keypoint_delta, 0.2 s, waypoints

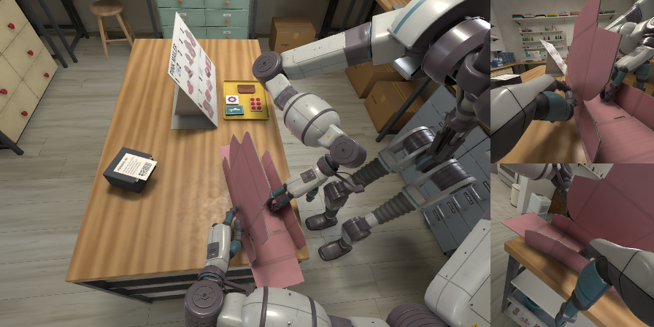R 202 739 350, -8 100 -3, -96 -9 -27, 119, tips 22 -14 152, 30 129 154, 6 131 154. L 23 729 228, 42 81 41, 32 29 -90, 0, tips 44 -96 117, 39 -136 150, 8 -50 80. Base. Camera 1574, 5 83 56, 100 -6 0

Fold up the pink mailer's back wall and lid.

R497505499498496500519507505t500500500i500501500m500492502 L518500505494504499494504499t501500500i502500500m500500500 B500500500
